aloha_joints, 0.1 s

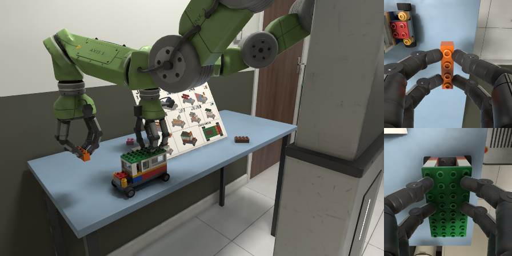R joints -46 -8 52 46 35 -109 -100, 377 110 121, 1 0 -100, -100 -1 -1, 31, tips 19 -24 147, 18 23 146, -18 23 146, -18 -24 147. L joints 20 -26 53 73 44 -125 -66, 404 315 156, 1 0 -100, 0 100 0, 9, tips 18 11 146, 18 -14 145, -18 -13 146, -18 12 146. Torso joints 833. Base. Camera -232 518 413, 69 -66 -31, -69 -72 0
[0.349, -0.448, 0.932, 1.274, 0.770, -2.180, -1.157, 0.07, 0.018, 0.011, 0.146, 0.018, -0.014, 0.145, -0.018, -0.013, 0.146, -0.018, 0.012, 0.146, -0.802, -0.133, 0.908, 0.798, 0.609, -1.901, -1.742, 0.25, 0.019, -0.024, 0.147, 0.018, 0.023, 0.146, -0.018, 0.023, 0.146, -0.018, -0.024, 0.147, 0.833, 0.000, 0.000, 0.000]

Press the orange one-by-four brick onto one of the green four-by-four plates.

[0.348, -0.444, 0.933, 1.270, 0.772, -2.184, -1.155, 0.00, 0.018, -0.010, 0.134, 0.018, 0.018, 0.126, -0.018, 0.019, 0.128, -0.018, -0.017, 0.131, -0.801, -0.126, 0.877, 0.786, 0.588, -1.871, -1.756, 0.28, 0.019, -0.024, 0.147, 0.018, 0.027, 0.148, -0.018, 0.027, 0.148, -0.018, -0.026, 0.148, 0.832, 0.000, 0.000, 0.000]
